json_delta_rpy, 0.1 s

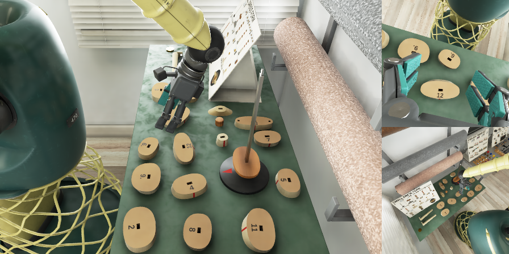R 469 31 152, -42 -10 -90, -22 97 -1, 91. Base. Camera 678 -607 698, -16 73 -66, 98 22 1

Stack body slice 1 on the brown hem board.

{"arm": {"position": {"x": -3.5, "y": 10.8, "z": -2.2}, "rotation": {"roll": -0.2, "pitch": 0.3, "yaw": 4.0}}}
